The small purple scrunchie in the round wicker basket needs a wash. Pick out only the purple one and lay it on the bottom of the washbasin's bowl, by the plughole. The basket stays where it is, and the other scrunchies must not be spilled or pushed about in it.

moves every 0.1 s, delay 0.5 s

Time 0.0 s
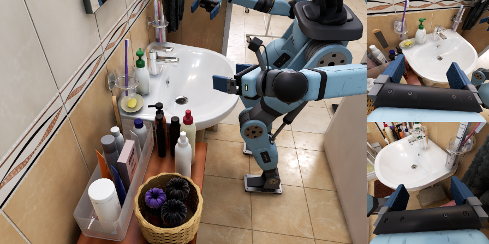C542 R520618572448533422415489552094e642622601 L529601410429526566570508571094e658590408

hold
L498499496500499499500
L495499491499497497500
L491498484498495494500
L487497478497493492500
L484496473496491490500
L483496470495489489500
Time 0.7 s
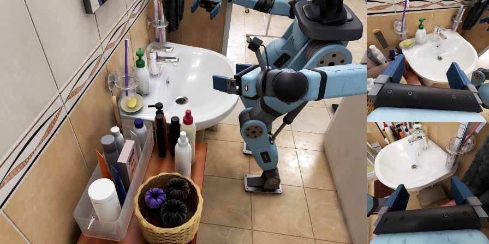C542 R520618572448533422415489552094e642622601 L529601410429527566569508572094e658590408

L482496468495489489500
L482496467496489488468
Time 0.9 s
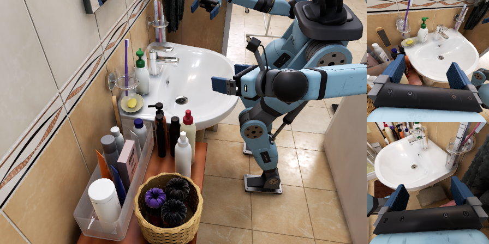C542 R520618572448533422415489552094e642622601 L527600407428529563568507573094e657589407

L481497466496489488500
L481499465495489488500
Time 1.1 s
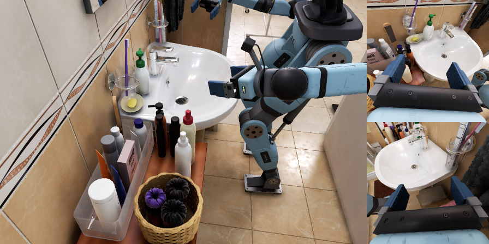C542 R520618572448533422415489552094e642622601 L524600402427536558563504577094e655586402

L481500465495489488500
L481501464495489489500e476471475
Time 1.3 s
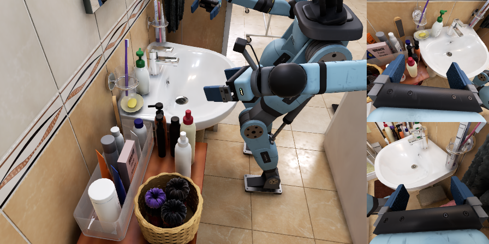C542 R520618572447533422415489552094e642622601 L521599395426544551557502582094e653581396

L481503463495489489500
L480505462495489488500
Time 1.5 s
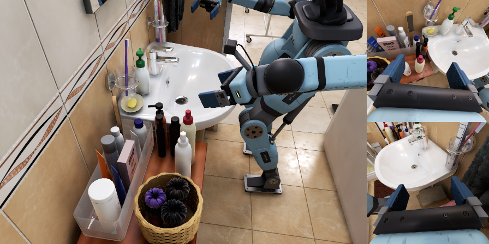C542 R520618572447533422415489552094e642622601 L517598387427553543550499587094e649576389

L479508461495489488500
L478512459496489489500e463473483
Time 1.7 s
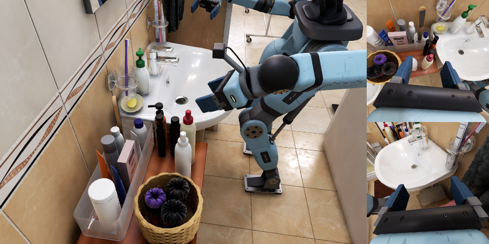C542 R520618572447533422415489552094e642622601 L512598379429561535543498590062e645570383

L479519461496490490500
L481527464497493492500
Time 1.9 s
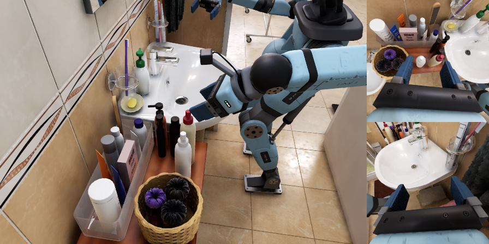C542 R520618572447533422415489552094e642622601 L508598371432568527535497594062e640563378

L484532470498496495500
L488534477
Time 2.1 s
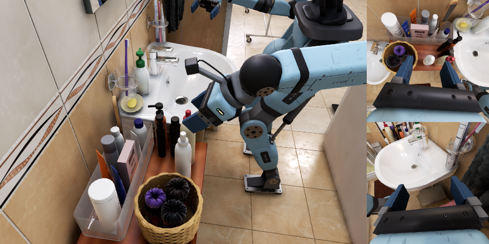C542 R520618572447533422415489552094e642622601 L504599362436575519527498596062e633558373

L492529484499499500500
L494522490
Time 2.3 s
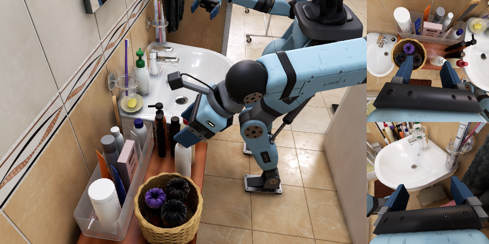C542 R520618572447533422415489552094e642622601 L499603353441580512519498598062e625552369

L497514495
L499506498
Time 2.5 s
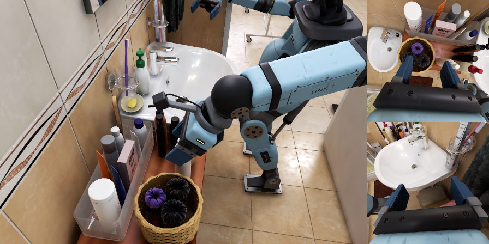C542 R520618573447533422415489552094e642622601 L495609346445583509514499599062e616548367

hold
hold
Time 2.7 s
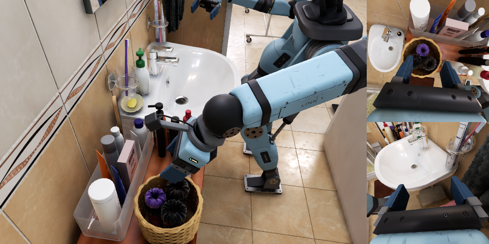C542 R520618572447533422415489552094e642622601 L492616341446584507513500599062e610548366

L495506501
L489513502
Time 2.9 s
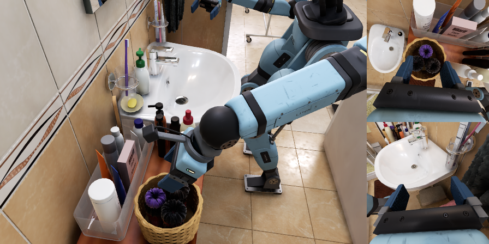C542 R520618572447533422415489552094e642622601 L491620339446584507513500599062e607550367

L483520502500499500500
L480524503500498500500
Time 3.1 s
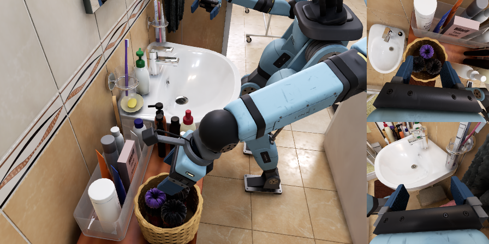C542 R520618572448533422415489552094e642622601 L491621339446584507513500599062e606551367

L480524503500498500500
L483522503
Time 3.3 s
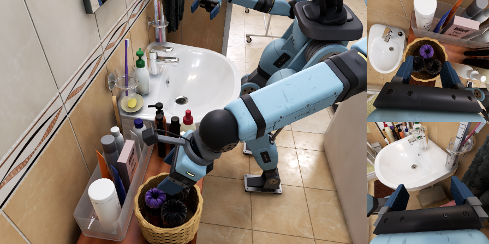C542 R520618573447533422415489552094e642622601 L491621339446584507513500599062e606551367

L488521502500499500500
L493520501
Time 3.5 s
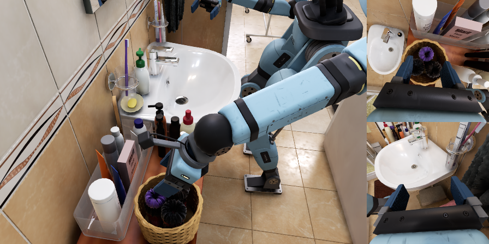C542 R520618572447533422415489552094e642622601 L488625339446584507512500599062e603553368

L496518501
L498515501
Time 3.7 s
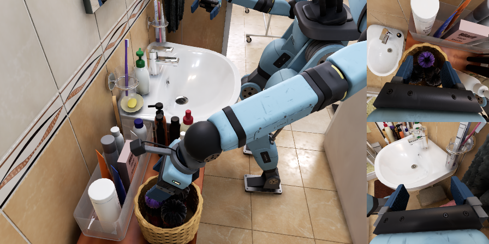C542 R520618572448533422415489552094e642622601 L483631340446584506511500599062e598558370

L499512500
L500509500
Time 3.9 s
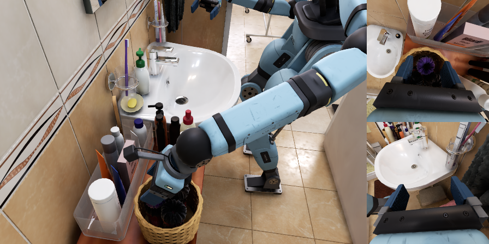C542 R520618572447533422415489552094e642622601 L480635340446584506510500599062e593563373

L500505500
hold
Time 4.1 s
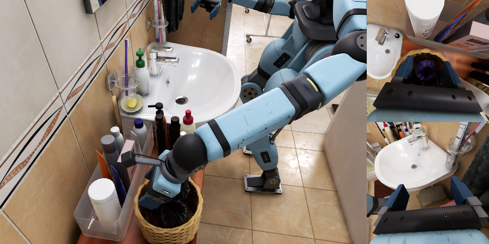C542 R520618572447533422415489552094e642622601 L479640341446584506510499600062e590567376

hold
L500500500500500500468
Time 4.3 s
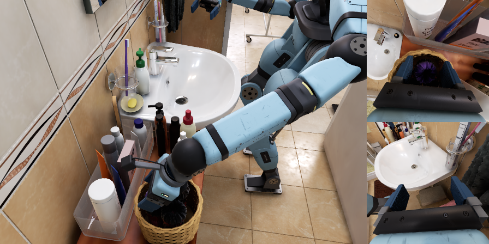C542 R520618572447533422415489552094e642622601 L478643341446584506510500600062e589569378

hold
hold
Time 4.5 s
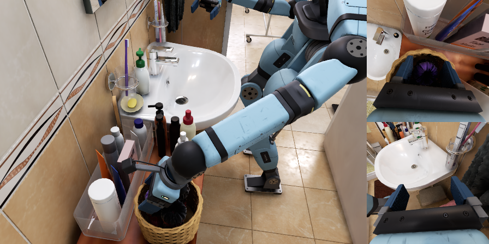C542 R520618572448533422415489552094e642622601 L478645341446584506510500600062e588571379

hold
hold
hold
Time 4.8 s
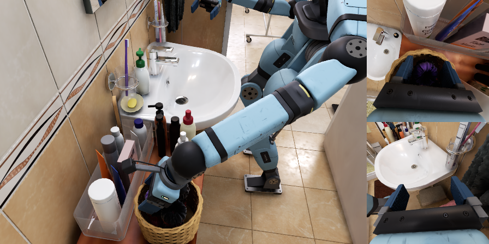C542 R520618572448533422415489552094e642622601 L478645341446584506510500600062e588571379

hold
hold
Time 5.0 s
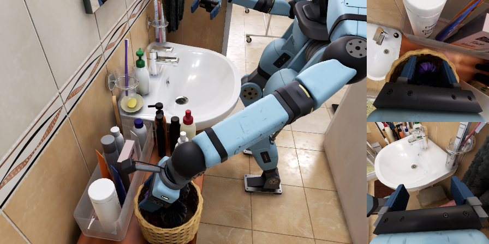C542 R520618572448533422415489552094e642622601 L478645341446584506510500600047e588571379

L501492500500500500497
L502483500e508485490
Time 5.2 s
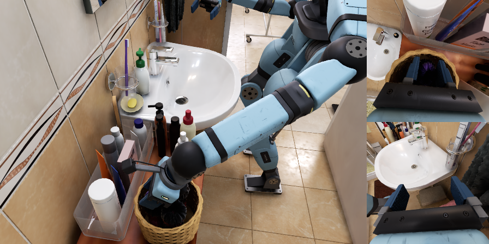C542 R520618572448533422415489552094e642622601 L478645341446584506510500600035e588571379

L502476499
L503472499
L503467499
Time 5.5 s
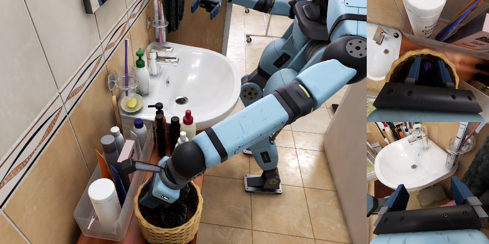C542 R520618572448533422415489552094e642622601 L478645341446584506510500600032e588571379

L503465499
L503469500500500500500
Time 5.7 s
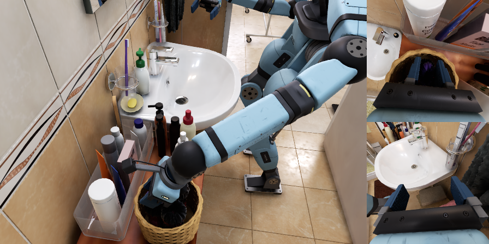C542 R520618572448533422415489552094e642622601 L478644341446584506510500600032e588570378

L502477501
L501489501
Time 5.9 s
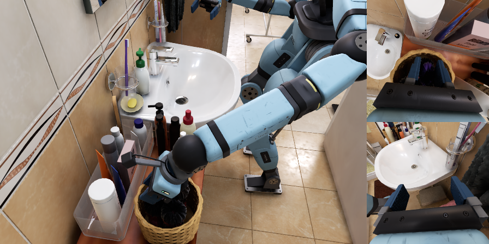C542 R520618572448533422415489552094e642622601 L479638341446584505510500600032e590566375

L500497500
hold
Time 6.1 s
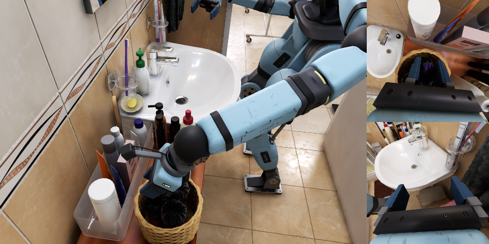C542 R520618572448533422415489552094e642622601 L479631340446584505510500600032e593561372

hold
L501495508500502501500
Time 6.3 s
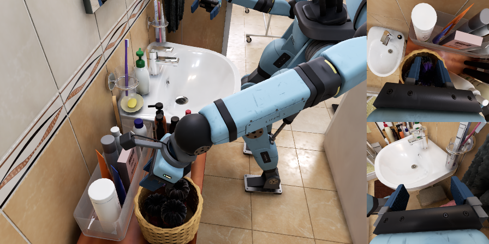C542 R520618572448533422415489552094e642622601 L480624340446584505509500600032e595555370

L503489517500503503500e511487494
L505482526501505505500e516481492
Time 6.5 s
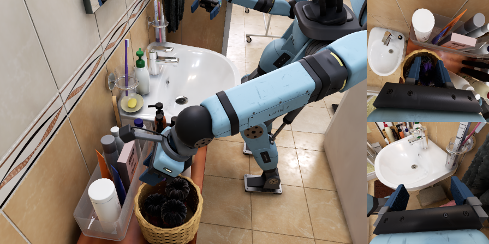C542 R520618573448533422415489552094e642622601 L480621341446584505509500600032e596553369

L507477535502507506500e521487494
L508476542501508506500
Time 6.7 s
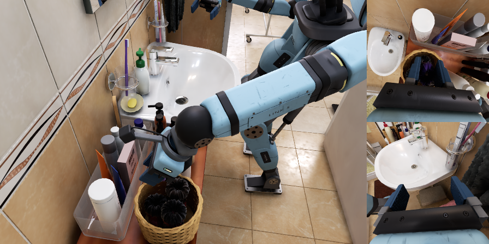C542 R520618572448533422415489552094e642622601 L480621341446584505510500600032e596553369

L508479547501507505500
L509484550501506504500
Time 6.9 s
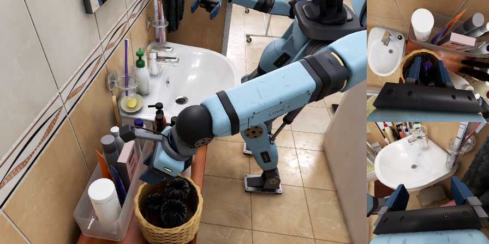C542 R520618572448533422415489552094e642622601 L481620342445584506511500599032e597552369

L510490552501506503500
L510495552501505502500e511502501
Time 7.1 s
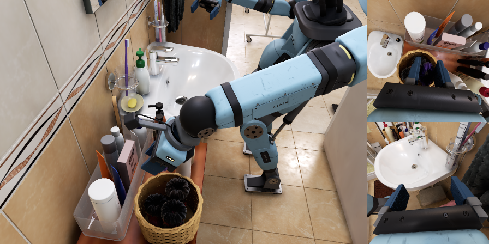C542 R520618572448533422415489552094e642622601 L482616347443581508514500599032e601548367

L510498551501504501500e506498500
L510499549501504500500
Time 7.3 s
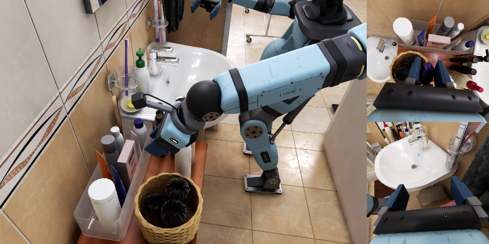C542 R520618573448533422415489552094e642622601 L483611357439579512520500598032e606546366

L510500545500503500500e508519506
L510501545500503500500e514557522
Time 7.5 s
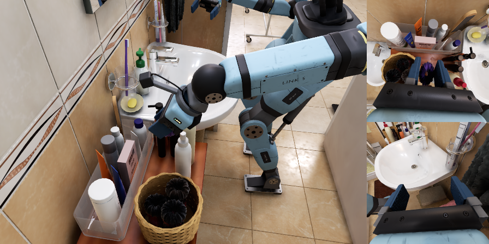C542 R520618572448533422415489552094e642622601 L485607368438577515524500597032e611547366

L510502549501503500500e515580536
L510503552501503499500e509578544
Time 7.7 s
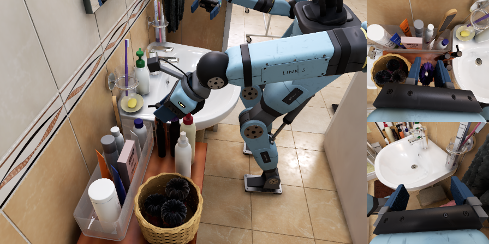C542 R520618572448533422415489552094e642622601 L487606379437576518528501596032e613547366

L510505553500503499500e505568546
L511508552499503499500e503558547
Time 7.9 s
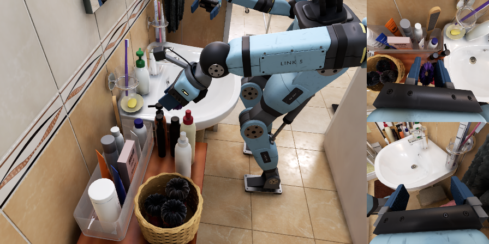C542 R520618572448533422415489552094e642622601 L489606390437575520531500595032e614547366

L512511550e503552549
L513514549500501499500e504550556
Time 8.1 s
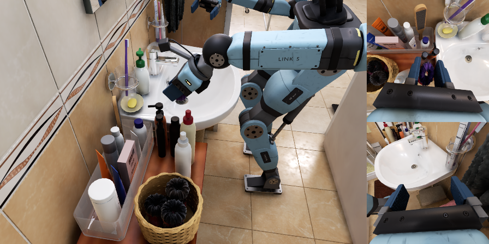C542 R520618573448533422415489552094e642622601 L492606400438576521533501595032e618558371

L513518548500501498500e505549565
L513522546499500497500e507544572
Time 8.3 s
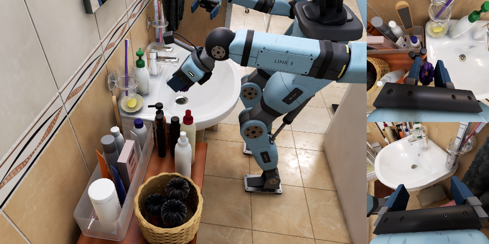C542 R520618572447534422415489552094e642622601 L494607412439576523535500594032e620576380

L514526544499498496500e510538578
L513530541499498497500e513531582
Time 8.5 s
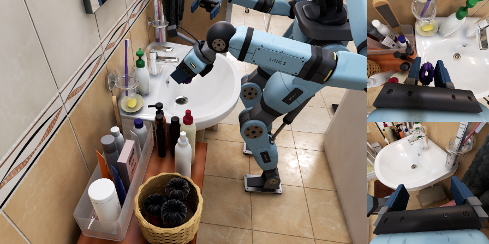C542 R520618573448533422415489552094e642622601 L496608423440576523537500593032e620589391

L511534539499498497500e514523584
L509537536499498497500e513514584
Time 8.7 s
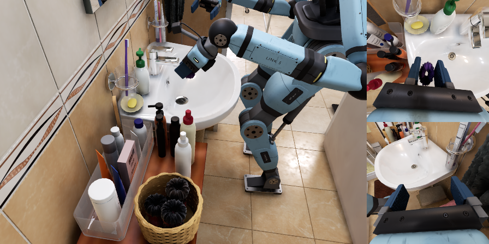C542 R520618572448533422415489552094e642622601 L499611434441577524537500593032e621600403

L505540533499498498500e511507578
L502541529499498499500e509501554
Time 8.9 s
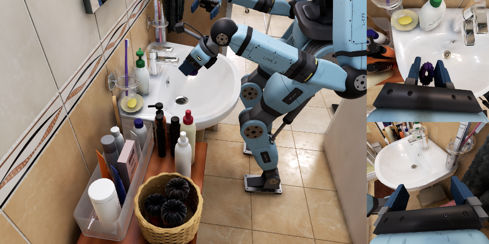C542 R520618572448533422415489552094e642622601 L501616444442578523537500593032e622610419

L499540524500498499500e507499523
L498534517e504499504
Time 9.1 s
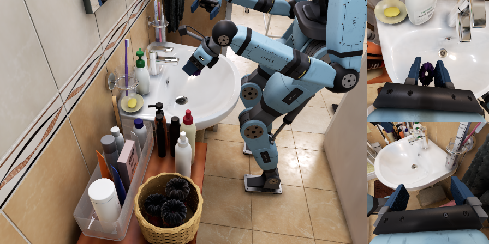C542 R520618572448533422415489552094e642622601 L504623454444580522536500593032e625617437

L498526512500499500500e502500502
L499515508e502500503
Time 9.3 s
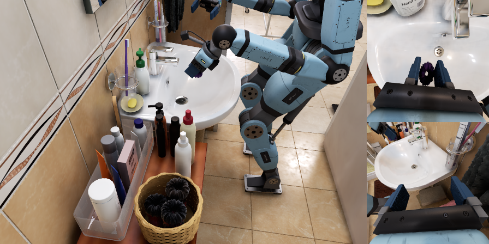C542 R520618572447533422415489552094e642622601 L506631462445581520534500594032e628621456

hold
hold
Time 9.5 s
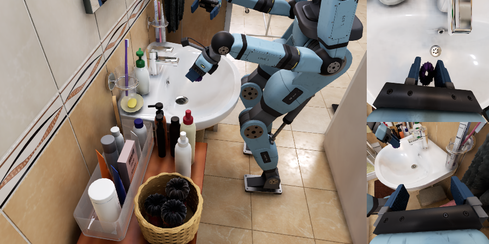C542 R520618573448533422415489552094e642622601 L506640469446582519533500594032e629621469

hold
L500500499
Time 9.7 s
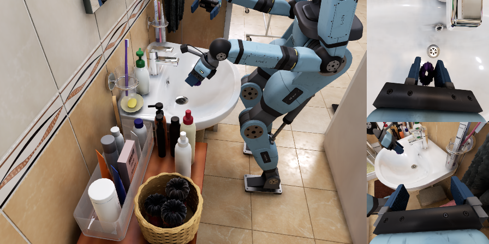C542 R520618572447533422415489552094e642622601 L506648473446582519532500595032e630621470

hold
L500502500
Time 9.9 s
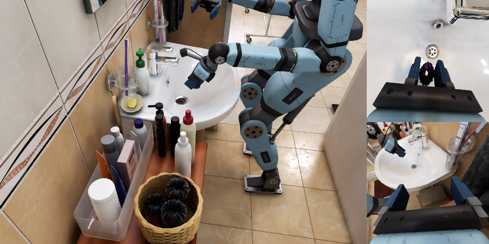C542 R520618572448533422415489552094e642622601 L505652475446582518531500595032e630621471

L497510499499500499500
L494519499
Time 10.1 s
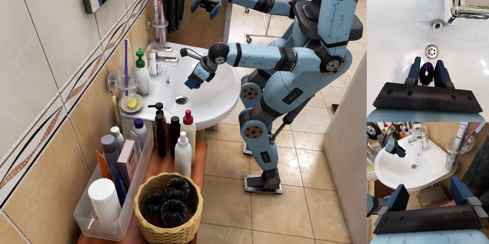C542 R520618573448533422415489552094e642622601 L506652475445582518531500595032e631621471

L491528499500500498500
L489532499500500498500e486502497
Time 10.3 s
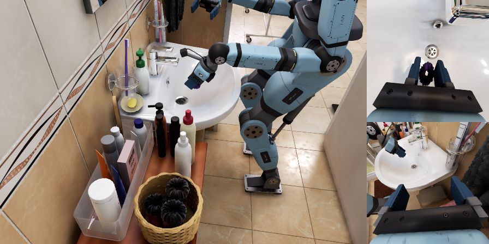C542 R520618572448533422415489552094e642622601 L506652475446582518531500595032e631621471

L488530500499500499500e486502496
L490527501e488502499
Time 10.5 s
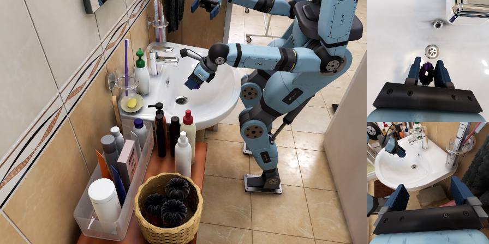C542 R520618572447533422415489552094e642622601 L505652475446582518532500595032e631621471

L492520501e490502503
L494515500e492501509
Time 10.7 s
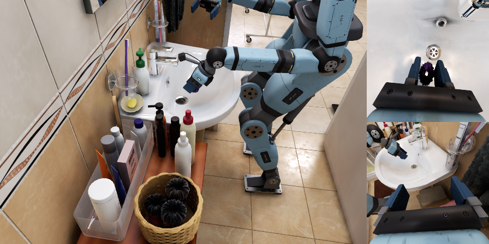C542 R520618572447533422415489552094e642622601 L504658474447583518532500595032e629621471

L496512501
L497509501
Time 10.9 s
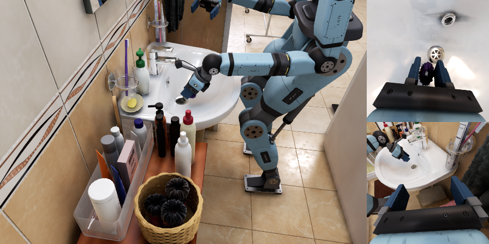C542 R520618572447533422415489552094e642622601 L501665474448584518532500595032e626622470

L499505500
L499503499
